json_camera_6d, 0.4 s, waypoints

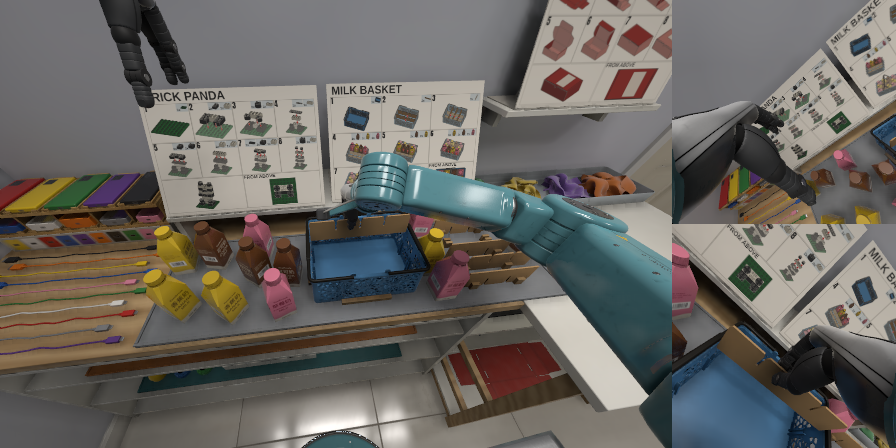R 33 -3 530, 0 67 74, -14 -74 66, 0, tips 15 40 124, 20 52 125, 4 52 124. L -225 -183 292, 0 72 69, 18 68 -71, 96, tips 15 12 123, 21 -106 124, 4 -106 125. Camera 512, 0 -72 -69
{"right": {"position": [0.033, -0.003, 0.530], "rotation": [-0.990, 0.100, -0.096, -0.139, -0.737, 0.661], "gripper": 0.000, "thumb": [0.015, 0.040, 0.124], "index": [0.020, 0.052, 0.125], "middle": [0.004, 0.052, 0.124]}, "left": {"position": [-0.225, -0.183, 0.292], "rotation": [0.984, -0.122, 0.127, 0.176, 0.683, -0.709], "gripper": 0.096, "thumb": [0.015, 0.012, 0.123], "index": [0.021, -0.106, 0.124], "middle": [0.004, -0.106, 0.125]}}

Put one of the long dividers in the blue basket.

{"right": {"position": [0.033, 0.001, 0.531], "rotation": [-0.990, 0.099, -0.096, -0.138, -0.738, 0.661], "gripper": 0.000, "thumb": [0.017, 0.066, 0.112], "index": [0.019, 0.031, 0.116], "middle": [0.005, 0.043, 0.118]}, "left": {"position": [-0.225, -0.183, 0.292], "rotation": [0.984, -0.122, 0.127, 0.176, 0.683, -0.709], "gripper": 0.096, "thumb": [0.015, 0.012, 0.123], "index": [0.021, -0.106, 0.124], "middle": [0.004, -0.106, 0.125]}}
